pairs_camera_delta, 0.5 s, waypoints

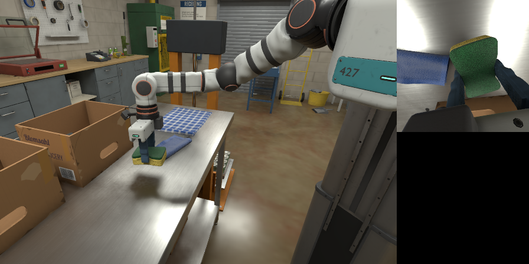R -154 59 693, 0 92 38, -12 38 -92, 52. Camera 429, 3 -90 -44

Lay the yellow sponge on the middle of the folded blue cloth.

position x=+15 y=-33 z=+79 rotation rx=-0.7 ry=-34.5 rz=-17.0 grip=-2
